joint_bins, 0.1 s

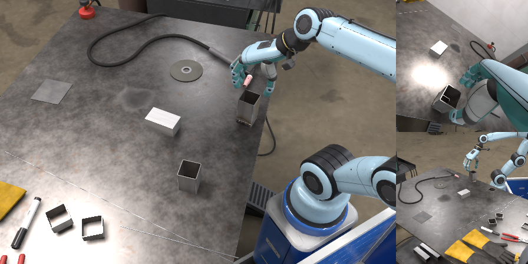R joints -4 -44 15 129 22 49 -38, 522 94 987, -1 -1 -100, 84 54 -1, 69, tips 18 13 148, 25 99 149, 5 99 149, -15 100 145, -33 102 130. Camera -90 616 1723, 56 -32 -76, -49 -87 0

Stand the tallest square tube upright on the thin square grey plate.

127 128 128 128 127 128 129 155 128 128 128 128 128 128 128 128 128 128 128 128 128 128 128
